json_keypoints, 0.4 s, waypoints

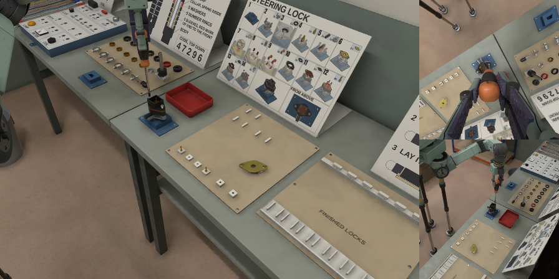R 666 10 255, 0 0 -100, 60 80 0, 31. Base. Camera 154 -678 682, 55 49 -68, 66 -75 0
{"arm": {"points": [666.3, 10.3, 374.6, 650.9, -10.5, 254.6, 681.9, 30.2, 254.5]}, "base": [0.0, 0.0, 0.000]}

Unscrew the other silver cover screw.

{"arm": {"points": [666.4, 9.3, 372.5, 653.9, -7.6, 252.5, 679.3, 25.7, 252.5]}, "base": [-0.1, 0.0, 0.000]}
